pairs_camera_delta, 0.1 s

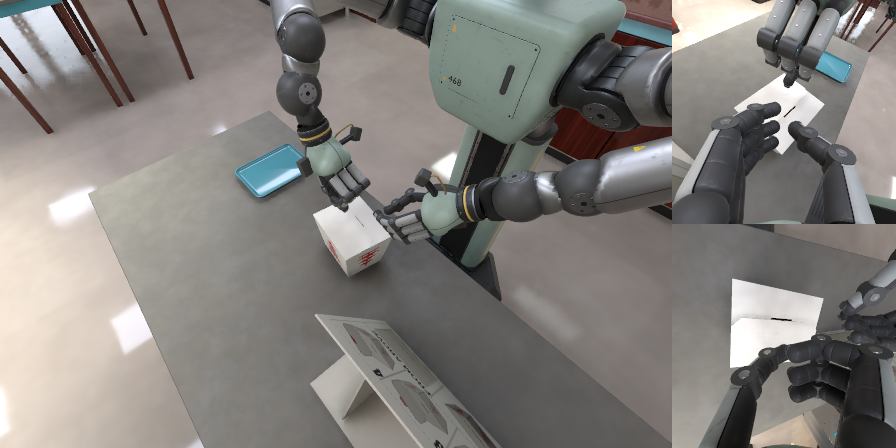R 15 -41 698, 33 78 54, 64 23 -73, 0, tips 0 0 145, 23 11 108, 0 11 108, -23 11 108. L 104 -17 660, -72 10 68, 35 -80 49, 9, tips 0 14 145, 23 -13 147, 0 -12 147, -23 -12 147. Base. Camera 1531, -4 -62 -79

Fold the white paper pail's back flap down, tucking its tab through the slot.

R: position x=-3 y=-10 z=-8 rotation rx=+0.1 ry=+0.0 rz=+0.0 thumb thumb_x=+0 thumb_y=+0 thumb_z=+0 index index_x=+0 index_y=+0 index_z=+0 middle middle_x=+0 middle_y=+0 middle_z=+0 ring ring_x=+0 ring_y=+0 ring_z=+0 | L: position x=+9 y=+3 z=-20 rotation rx=+0.0 ry=+0.1 rz=-0.1 grip=+5 thumb thumb_x=+0 thumb_y=+4 thumb_z=+0 index index_x=+0 index_y=-4 index_z=+0 middle middle_x=+0 middle_y=-4 middle_z=+0 ring ring_x=+0 ring_y=-4 ring_z=+0 | base forward=+0 left=+0 turn_left=+0.0
